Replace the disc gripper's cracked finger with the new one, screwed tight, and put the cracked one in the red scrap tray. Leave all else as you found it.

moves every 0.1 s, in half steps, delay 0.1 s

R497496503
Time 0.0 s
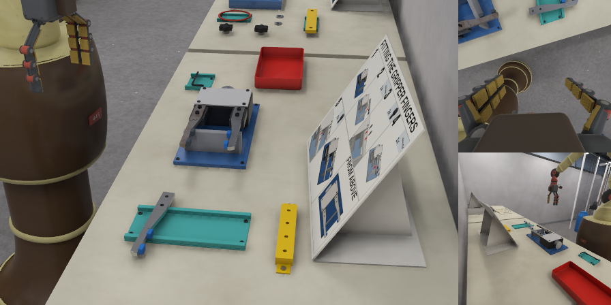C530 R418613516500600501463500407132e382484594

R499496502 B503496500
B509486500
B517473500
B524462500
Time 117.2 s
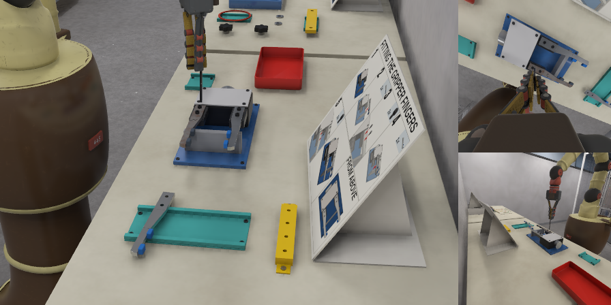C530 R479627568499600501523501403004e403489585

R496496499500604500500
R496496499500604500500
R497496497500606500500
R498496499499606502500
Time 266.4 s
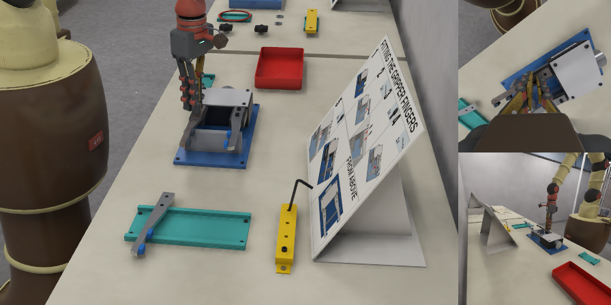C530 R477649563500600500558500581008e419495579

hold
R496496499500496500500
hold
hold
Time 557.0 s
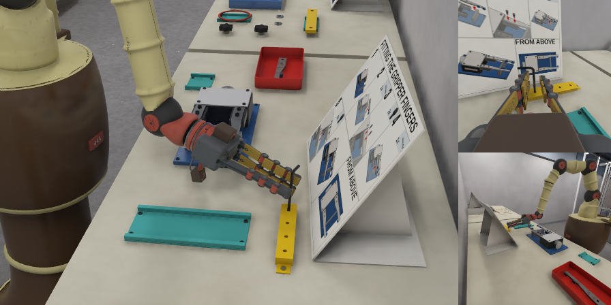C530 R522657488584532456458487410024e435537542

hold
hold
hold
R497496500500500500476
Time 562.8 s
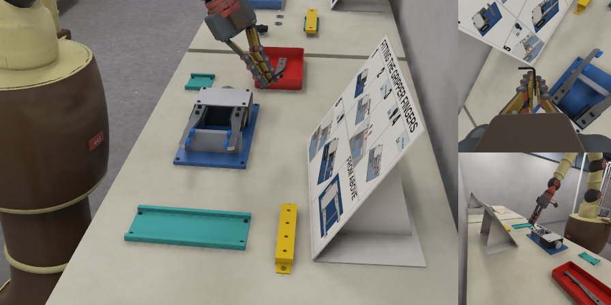C530 R516633560550586489422539451004e421489581

R490498518503502505500
R490500512
R492498506502502501500
hold
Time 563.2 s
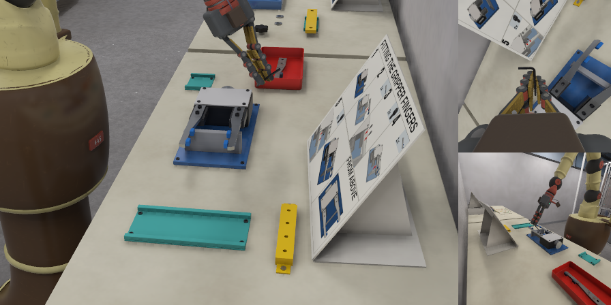C530 R514633563547588490421538452004e423486582

hold
hold
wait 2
R497498497
R497498495
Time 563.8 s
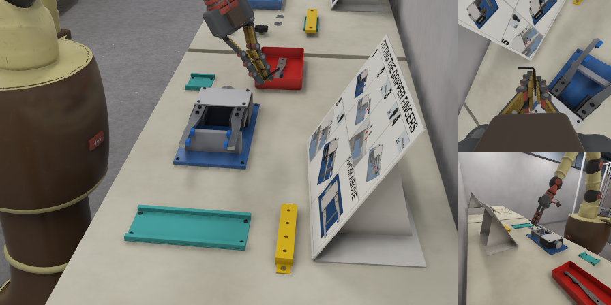C530 R514633564547588491420538453004e423486582

hold
hold
hold
R492498506503500503500
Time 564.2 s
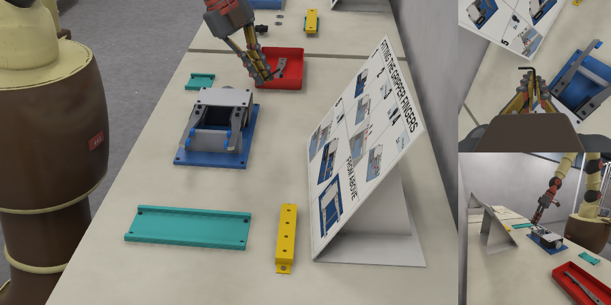C530 R514633563547588490420538453004e424486582

R489500517505502504500
R483502527509504505500
R478500539512506507500
R471498554517506511500
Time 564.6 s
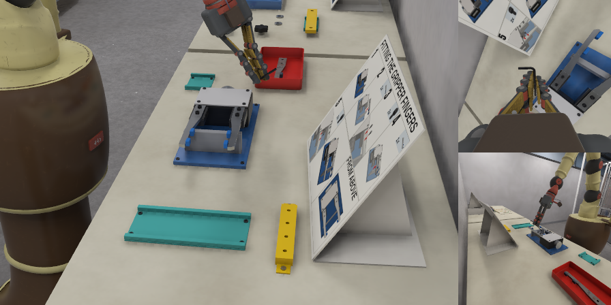C530 R512634568544589494418537457004e423485583

R466498563520508514500
R463496570521512515500
R462492572521514515500
R459486572523514516500
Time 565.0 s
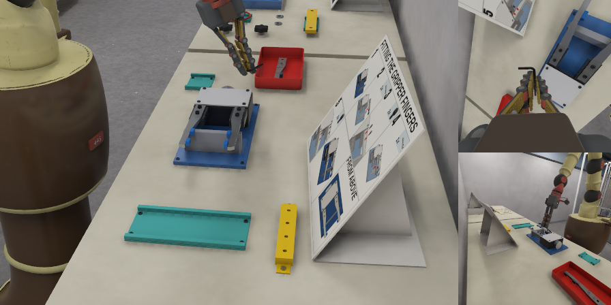C530 R505634582535594503412534468004e421484586

R459486572522514518500
R457488571519516518500
R455494571519516518500
R453500570519518518500
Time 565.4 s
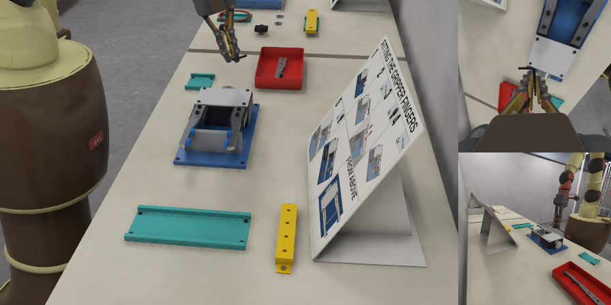C530 R496632597524596513405526483004e417482590

R453508567516518518500
R454514566516518518500
R456520567516518518500
R457522571514516517500
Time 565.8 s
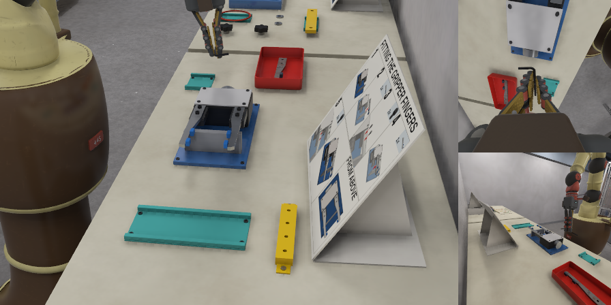C530 R487635612513597521401514498004e417482593

R460524574510514513500
R462532575510512510500
R463542573508512509500
R466548563506510508500
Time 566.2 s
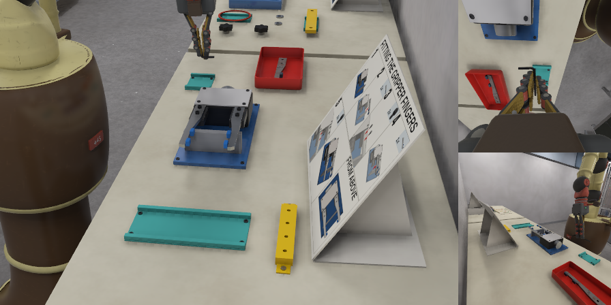C530 R480641626507596526400505508004e421485599

R473552552508508506500
R478550539
R484548526506502499500
R489536514
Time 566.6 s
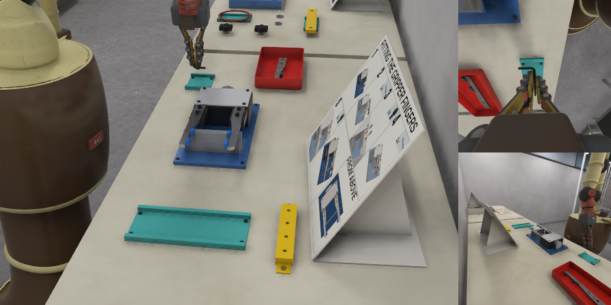C530 R474654638503596529401499514004e430490606

R491526505504500498500
R493514502
R494508501
R496506499
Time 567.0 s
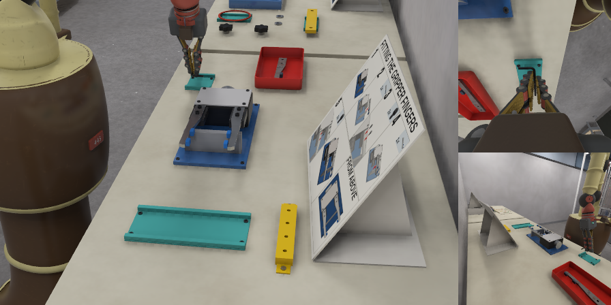C530 R472659640504595531401500514004e435495608

R496506499
R497504500
R496502499
R496500499
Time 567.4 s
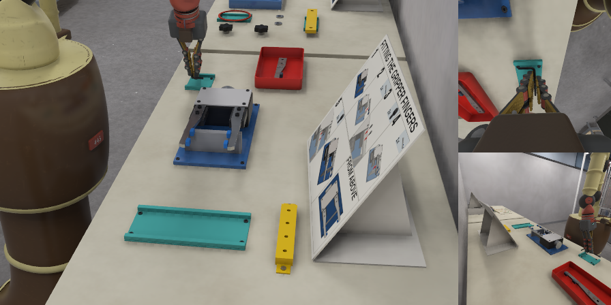C530 R472661640504595531401500514004e436496609

hold
R498498499
hold
hold
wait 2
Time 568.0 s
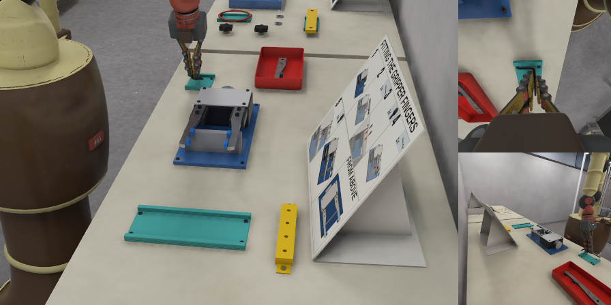C530 R472661640504595531401500514004e436496609

R496498499
R497500500
R499502502
R499504502
R499504502
